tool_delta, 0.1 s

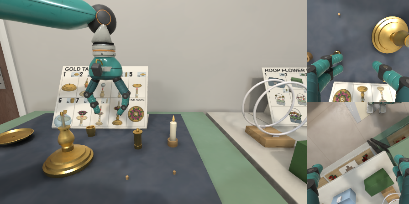R 422 -22 19, 0 100 0, -85 0 52, 126, tips 0 -75 146, 12 74 147, -12 74 147. L -132 132 408, 0 100 -1, -100 0 1, 53, tips 0 35 145, 12 -35 147, -12 -35 147. Base. Camera 290, 0 26 96, 100 0 0

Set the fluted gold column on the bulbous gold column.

R500500500 L486460518500499449498t500499500i500500500m500500500 B500500500
